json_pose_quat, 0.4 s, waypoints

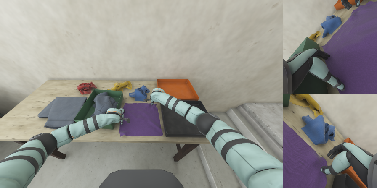R 623 -88 840, 0 0 -100, 100 0 0, 35, tips 13 15 105, 18 63 105, 4 63 105. L 495 138 812, 1 0 -100, -100 -1 -1, 81, tips 12 10 103, 18 -89 104, 3 -90 105. Base. Head 0 40. Camera 116 0 1428, 71 0 -70, 0 -100 0
{"right": {"position": [0.623, -0.088, 0.840], "rotation": [0.000, -0.705, -0.709, 0.000], "gripper": 0.035, "thumb": [0.013, 0.015, 0.105], "index": [0.018, 0.063, 0.105], "middle": [0.004, 0.063, 0.105]}, "left": {"position": [0.495, 0.138, 0.812], "rotation": [0.001, -0.709, 0.705, -0.004], "gripper": 0.081, "thumb": [0.012, 0.010, 0.103], "index": [0.018, -0.089, 0.104], "middle": [0.003, -0.090, 0.105]}, "base": [0.000, 0.000, 0.000], "head": [0.000, 0.699]}

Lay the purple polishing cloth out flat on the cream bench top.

{"right": {"position": [0.568, -0.124, 0.887], "thumb": [0.013, 0.015, 0.104], "index": [0.018, 0.064, 0.105]}, "left": {"position": [0.495, 0.139, 0.811], "rotation": [-0.002, -0.710, 0.704, -0.002], "thumb": [0.013, 0.010, 0.104], "index": [0.018, -0.090, 0.104], "middle": [0.003, -0.087, 0.106]}}
